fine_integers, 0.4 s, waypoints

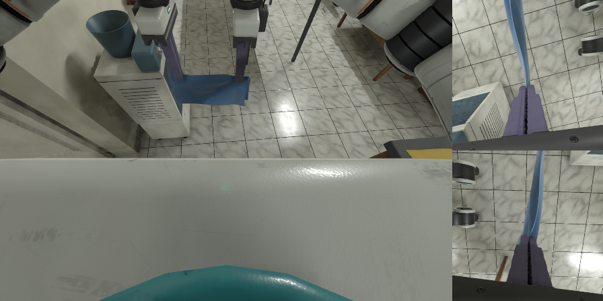R 509 -39 945, -1 0 -100, 100 -3 -1, 2. L 517 142 945, 0 0 -100, -100 3 0, 2. Base. Head 0 66. Camera 130 0 1259, 41 0 -91, 0 -100 0
50910,-3865,94530,-22548,-21848,117,232,51671,14201,94519,-21860,22559,67,222,0,0,0,8,11502

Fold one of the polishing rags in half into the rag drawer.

50911,-3965,94530,-22537,-21852,130,105,51667,14144,94529,-21859,22541,72,23,781,-24,-1593,7,11499
